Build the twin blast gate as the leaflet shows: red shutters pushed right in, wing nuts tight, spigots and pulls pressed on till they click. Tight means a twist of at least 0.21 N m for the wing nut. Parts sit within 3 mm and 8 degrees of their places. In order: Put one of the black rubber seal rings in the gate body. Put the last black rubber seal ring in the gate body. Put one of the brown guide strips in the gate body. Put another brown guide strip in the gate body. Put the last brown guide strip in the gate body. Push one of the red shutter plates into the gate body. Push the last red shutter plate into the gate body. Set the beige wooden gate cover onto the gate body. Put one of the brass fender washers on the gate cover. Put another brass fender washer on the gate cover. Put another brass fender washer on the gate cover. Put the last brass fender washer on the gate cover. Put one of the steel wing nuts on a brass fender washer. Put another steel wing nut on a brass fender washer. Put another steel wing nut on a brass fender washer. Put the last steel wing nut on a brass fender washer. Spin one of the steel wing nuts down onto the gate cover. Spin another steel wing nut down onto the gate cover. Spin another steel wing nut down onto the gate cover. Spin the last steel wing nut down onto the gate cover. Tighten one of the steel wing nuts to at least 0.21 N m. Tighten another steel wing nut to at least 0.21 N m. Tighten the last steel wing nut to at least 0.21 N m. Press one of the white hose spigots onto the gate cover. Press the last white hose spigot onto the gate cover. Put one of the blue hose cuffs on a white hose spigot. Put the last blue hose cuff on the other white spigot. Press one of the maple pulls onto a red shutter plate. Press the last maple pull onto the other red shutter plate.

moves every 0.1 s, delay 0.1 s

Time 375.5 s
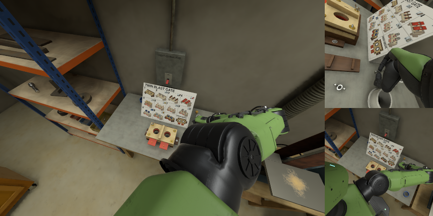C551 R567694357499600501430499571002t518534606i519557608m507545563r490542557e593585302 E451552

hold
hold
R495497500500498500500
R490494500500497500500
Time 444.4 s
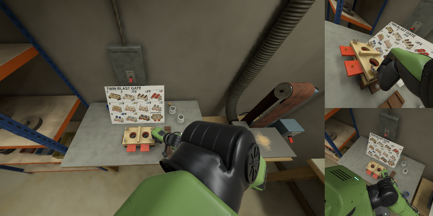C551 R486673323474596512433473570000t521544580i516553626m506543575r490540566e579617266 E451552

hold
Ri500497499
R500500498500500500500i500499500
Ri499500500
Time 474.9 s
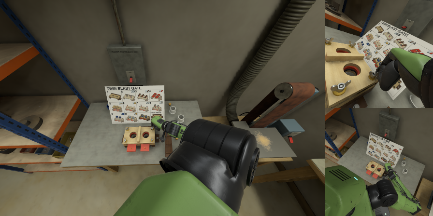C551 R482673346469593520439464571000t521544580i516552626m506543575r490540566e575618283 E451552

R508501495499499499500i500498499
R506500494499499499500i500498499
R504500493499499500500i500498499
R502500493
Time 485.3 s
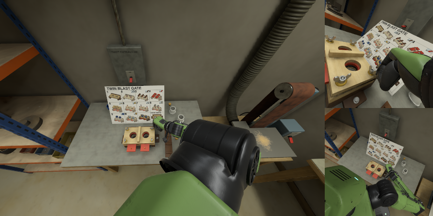C551 R486673344469593518438466571000t521544580i517549625m506543575r490540566e578615284 E451552

R500499494i501492497
R499499496500500500500i501492497
Ri500498499
Ri500501501
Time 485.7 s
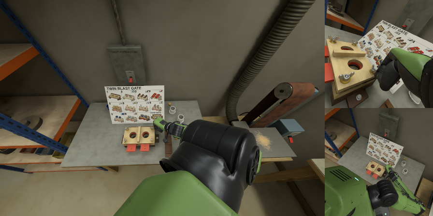C551 R486673343469594517438467571000t521544580i518541622m506543575r490540566e579615284 E451552

Ri499506502
Ri499504502
R499500503i499507502
R498500506501500500500i499507502
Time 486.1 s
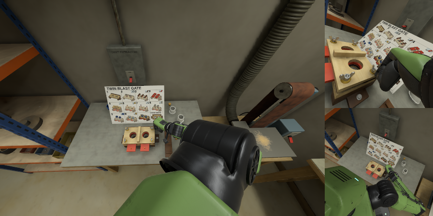C551 R486673343469593517438467571000t521543580i518543623m506543575r490540566e578615284 E451552

R497500507501501500500
R497500507i499506503
R497500504
R498500500i500498500
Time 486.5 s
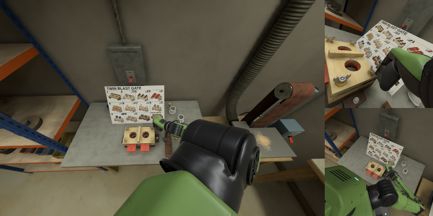C551 R486673345469593518438466571000t521544580i517549625m506543575r490540566e578615284 E451552

R499499497i500499500
R500500496
R500500495
R500500494500499500500
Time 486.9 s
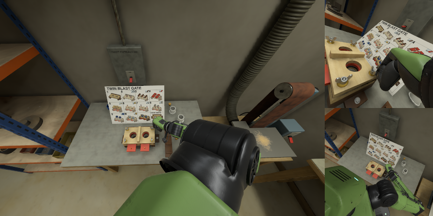C551 R485673344469593518438466571000t521544580i517548625m506543575r490540566e577616284 E451552

R499500493i500499500
R498500493
R498500493i501497499
R497500494i501497499
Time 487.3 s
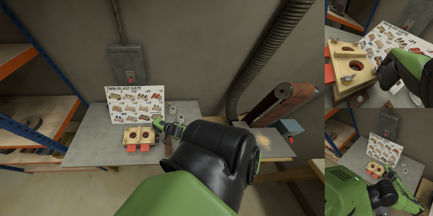C551 R485673342469593517438466570000t521544580i517549625m506543575r490540566e577616282 E451552

R498499496500500500500
R498499498i500499500
hold
R500500499
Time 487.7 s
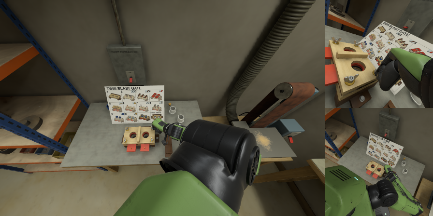C551 R484673341469593517438466570000t521544580i518546624m506543575r490540566e577617281 E451552

Ri499501500
R498500499
R496499498
R494499498500501500500i499502501
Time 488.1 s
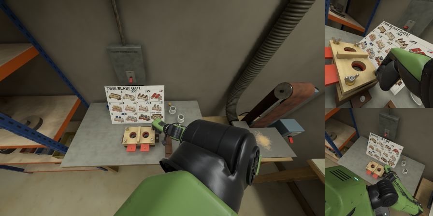C551 R484673341469593517438466570000t521544580i517546624m506543575r490540566e577617281 E451552

R493499498
R494498498
hold
hold
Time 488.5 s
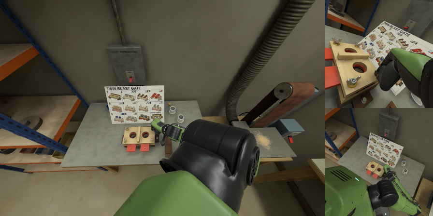C551 R482673340469594518438466571000t521544580i518546624m506543575r490540566e575619279 E451552

Ri499503501
Ri499504501
R500498499
R503497499500499500500i499505501
R505494500
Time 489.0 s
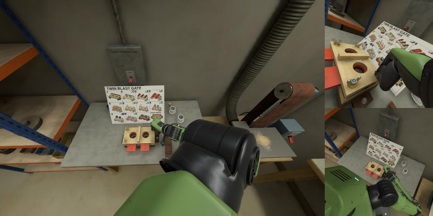C551 R483672340469593517438466571000t521544580i517546624m506543575r490540566e575619279 E451552

R504491502499499500500i499503501
R501488501i500502501
R498486500
R492487501501501500500i500499500
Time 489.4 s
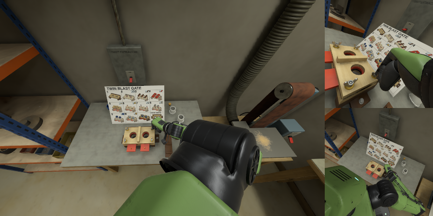C551 R484668340469594516437467570000t521544580i517548625m506543575r490540566e579615283 E451552

R486490501i500499500
R481493500502502501500
R478495499502502500500
R474497499502502500500
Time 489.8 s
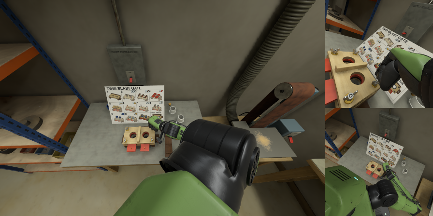C551 R478664340469593519439465571000t521544580i517547624m506543575r490540566e575618282 E451552

R471498500502502500500
R470499500501502499500
R470499499
R470500500
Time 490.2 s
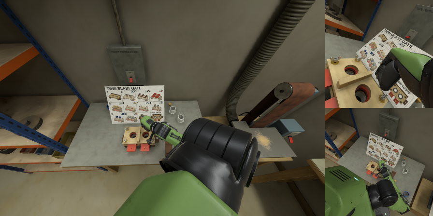C551 R466663341470593522441464572000t521544580i517548624m506543575r490540566e560629274 E451552

R470502501499500500500
R470503501
R471503500499499500500
R474503500499499500500
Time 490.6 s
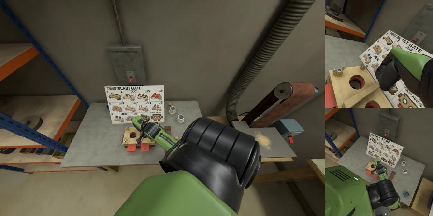C551 R453664341470593521441465572000t521544580i517548624m506543575r490540566e543635271 E451552

R477503500499499500500
R480502500499499500500
R484503500
R491506499
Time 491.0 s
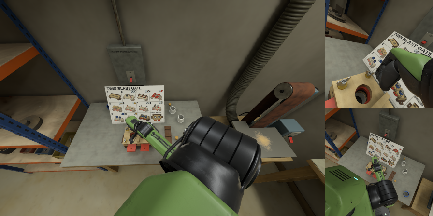C551 R444666341470594519439466572000t521544580i517548624m506543575r490540566e532637270 E451552

R497509499500500501500
R500510499
R500510500500500500500
R500507500
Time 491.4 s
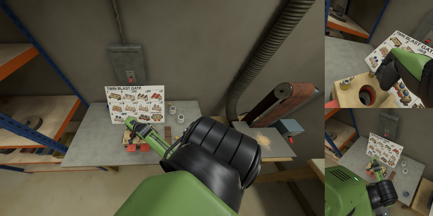C551 R442669341469593518439466572000t521544580i517548624m506543575r490540566e529638269 E451552

R499504500
hold
hold
hold
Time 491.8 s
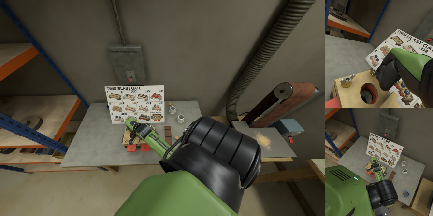C551 R442671341469593518439466572000t521544580i517548624m506543575r490540566e529638269 E451552

R500501498500499499500
R499502496500498498500
R498502495
R497502495
R496501496
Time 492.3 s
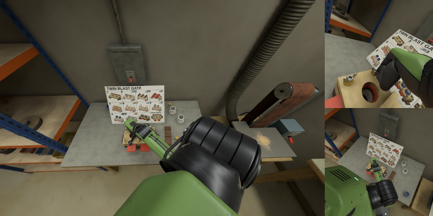C551 R442672340471594518437467571000t521544580i517548624m506543575r490540566e529638268 E451552

R495500498
R492500500500499500500
R491500499
R490500500
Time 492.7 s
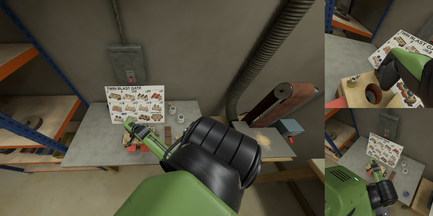C551 R439672339471594517437467570000t521544580i517548624m506543575r490540566e526638267 E451552

R490500501
R490500503500500501500
R491500504
R493500506500500500500i499505502
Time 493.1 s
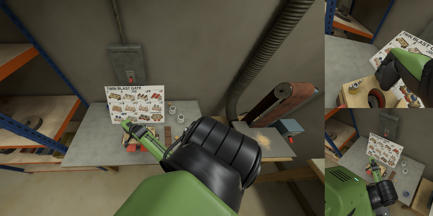C551 R435672339470594517436467570000t521544580i518544623m506543575r490540566e523638268 E451552

R495500507i499506502
R498499508i499506502
R500499507500501500500i499504501
R502499507
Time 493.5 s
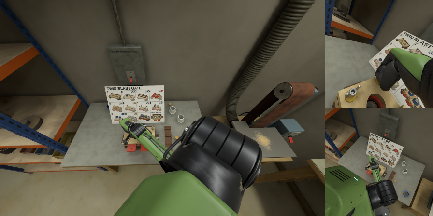C551 R434672341470594517436467570000t521544580i518546624m506543575r490540566e521638270 E451552

R504500506i499505502
R506500505501500499500
R508500504501500499500i499506502
R509500503i499504501
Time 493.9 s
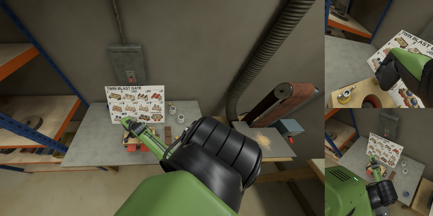C551 R435672344471594518437467570000t521544580i517547624m506543575r490540566e522638272 E451552

R510501502500501500500
R511501501500501500500i500502501
R512501499
R511501496
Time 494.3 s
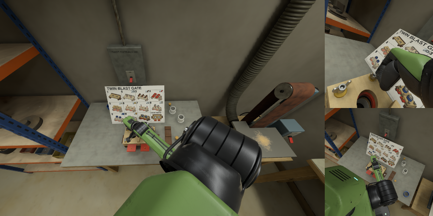C551 R438672345471594519438467571000t521544580i517552626m506543575r490540566e526638273 E451552

R510500495i500498499
R508500495i500497499
R505500494i500496499
R502501493i500496499
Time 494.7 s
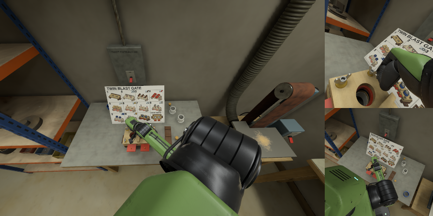C551 R442672343471594519438467571000t521544580i517552626m506543575r490540566e529637271 E451552

R500501493i500496499
R497500492500499500500i501494498
R495500492
R494500494499499500500i501494498
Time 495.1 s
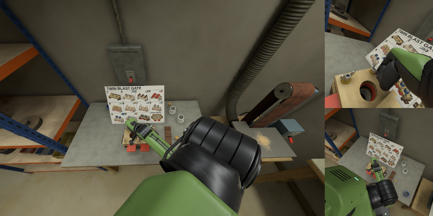C551 R442672340471594519437467571000t521544580i517550625m506543575r490540566e529638269 E451552

R492500495i501495498
R490499497i501495498
R489499498500499501500
R489499499i500501500
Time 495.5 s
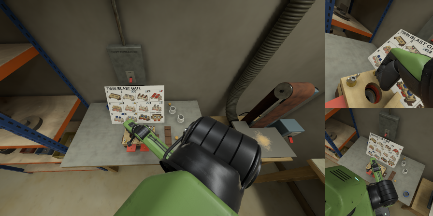C551 R440672339471594517437468570000t521544580i518544623m506543575r490540566e526638267 E451552

R489499501i499503501
R490500503
R491500504500500500500i499505502
R494501506i499506502
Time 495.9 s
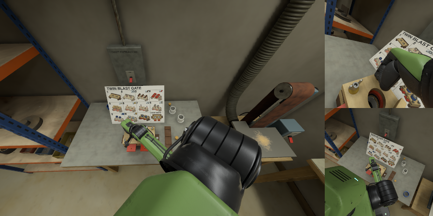C551 R436672339470594517436467570000t521544580i518542622m506543575r490540566e523638268 E451552

R496501507
R498501507i498507503
R499500507i498508503
R501500507500501500500
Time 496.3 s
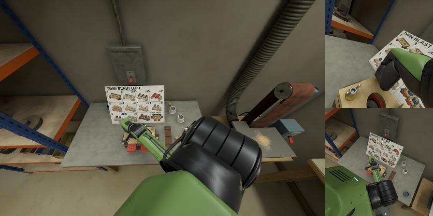C551 R434672341470594517436467570000t521544580i518544622m506543575r490540566e521638270 E451552

R503501507i499504501
R505501506501501499500i499505501
R507500505i500499500
R509499503i499503501
